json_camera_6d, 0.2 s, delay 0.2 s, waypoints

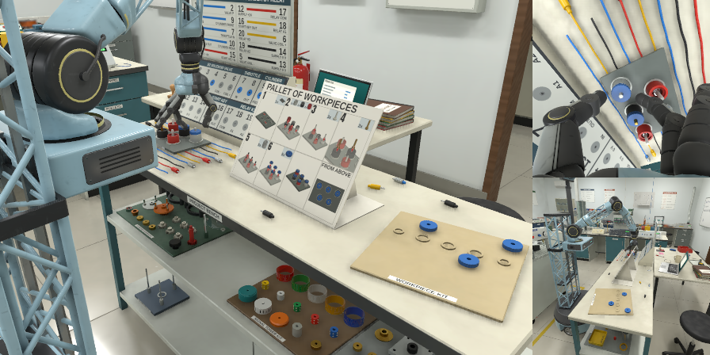R -247 -190 1622, 1 91 41, -98 10 -18, 49, tips 0 -37 176, 30 122 159, 0 35 178, -30 124 157. Base. Camera 566, -1 -91 -41
{"arm": {"position": [-0.247, -0.190, 1.622], "rotation": [0.204, 0.398, -0.894, -0.979, 0.096, -0.180], "gripper": 0.049, "thumb": [0.000, -0.037, 0.176], "index": [0.030, 0.122, 0.159], "middle": [0.000, 0.035, 0.178], "ring": [-0.030, 0.124, 0.157]}, "base": [0.000, 0.000, 0.000]}

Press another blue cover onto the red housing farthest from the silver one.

{"arm": {"position": [-0.238, -0.220, 1.566], "rotation": [0.205, 0.398, -0.894, -0.979, 0.096, -0.181], "gripper": 0.049, "thumb": [0.000, -0.038, 0.176], "index": [0.030, 0.125, 0.157], "middle": [0.000, 0.036, 0.178], "ring": [-0.030, 0.124, 0.158]}, "base": [0.001, 0.000, 0.000]}
